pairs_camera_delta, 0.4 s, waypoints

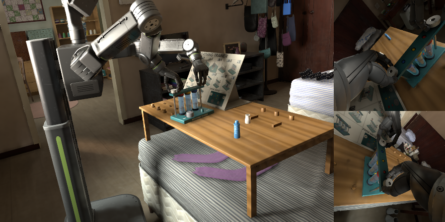R 29 -101 1329, 10 95 30, 100 -10 -1, 26, tips 14 24 105, 19 60 106, 3 65 105, -11 57 103, -23 59 92. L 169 -144 1416, 10 94 32, -37 -26 89, 27, tips 14 -21 104, 21 -60 105, 4 -60 105, -8 -35 48, -18 -35 43. Base. Camera 698, -10 -94 -31

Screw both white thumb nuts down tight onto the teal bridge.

R: position x=+0 y=+0 z=-2 rotation rx=-4.7 ry=-49.4 rz=-16.0 grip=+14 thumb thumb_x=-2 thumb_y=-10 thumb_z=+0 index index_x=-1 index_y=+5 index_z=+0 middle middle_x=+0 middle_y=+2 middle_z=+0 ring ring_x=+0 ring_y=+8 ring_z=+0 little little_x=+0 little_y=+9 little_z=+0 | L: position x=-1 y=+0 z=-2 rotation rx=-5.8 ry=-48.2 rz=-16.5 grip=+12 thumb thumb_x=-1 thumb_y=+8 thumb_z=+0 index index_x=-1 index_y=-4 index_z=+0 middle middle_x=+1 middle_y=-5 middle_z=+0 ring ring_x=+0 ring_y=+1 ring_z=+7 little little_x=+0 little_y=+1 little_z=+5 | base forward=+0 left=+0 turn_left=+0.0
